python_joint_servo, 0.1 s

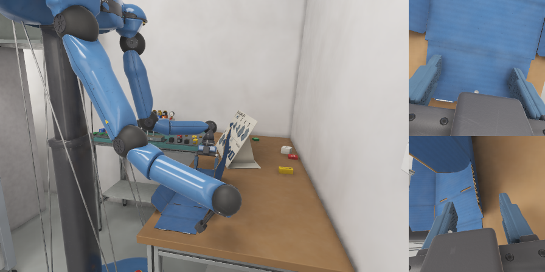R joints 21 24 54 50 -109 -87, 493 -203 83, -16 83 -53, 89 -11 -44, 60. L joints 19 4 85 23 -99 -113, 429 243 19, -4 -42 -91, -99 10 0, 94. Torso joints 809. Base. Camera 512 -944 507, -8 96 -25, 100 9 3
right.servo_j([0.368, 0.412, 0.942, 0.865, -1.904, -1.525])
right.gripper.move(0.060)
left.servo_j([0.324, 0.069, 1.488, 0.398, -1.733, -1.970])
left.gripper.move(0.094)
torso.move(0.809)
base.move(0.000, 0.000, 0.000)

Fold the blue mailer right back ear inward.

right.servo_j([0.343, 0.418, 0.946, 0.806, -1.902, -1.541])
left.servo_j([0.323, 0.067, 1.480, 0.399, -1.723, -1.968])
